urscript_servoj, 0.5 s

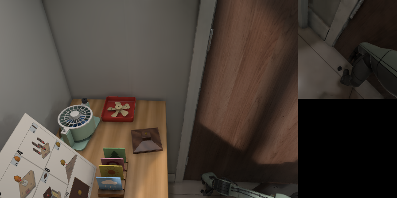R joints 31 -2 72 -35 -49 65, 409 -287 97, -1 0 -100, 21 -98 -1, 18, tips 22 30 128, 23 82 130, 8 52 90, -13 48 79. Torso joints 171. Base. Camera 735 410 1426, 3 -76 -65, -100 -4 0
servoj([0.5411, -0.0313, 1.2585, -0.6168, -0.8594, 1.1351])
rq_move(215)
set_thumb([0.022, 0.030, 0.128])
set_index([0.023, 0.082, 0.130])
set_middle([0.008, 0.052, 0.090])
set_ring([-0.013, 0.048, 0.079])
set_torso([0.171])
set_base([0.000, 0.000, 0.0000])

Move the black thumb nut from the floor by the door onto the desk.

servoj([0.6534, -0.0080, 1.1128, -0.5126, -0.5689, 0.8116])
set_middle([0.008, 0.052, 0.089])
set_base([0.000, 0.000, -0.0003])
